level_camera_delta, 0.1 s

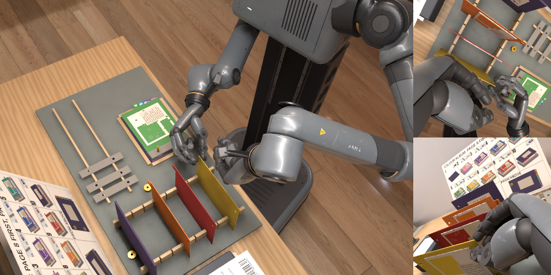R 40 976 598, 40 34 -85, -89 -5 -44, 8, tips 17 35 124, 25 59 125, 6 59 124, -13 40 66. L 86 834 537, -30 36 88, 5 -92 39, 5, tips 17 -36 124, 24 -58 124, 6 -58 124, -14 -58 121. Camera 1091, 5 83 56, 100 -6 0

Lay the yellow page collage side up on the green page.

R502502494500500500501t500500500i500500500m500500500r500500500 L500500500t501499500i500501500m500500500r500500500
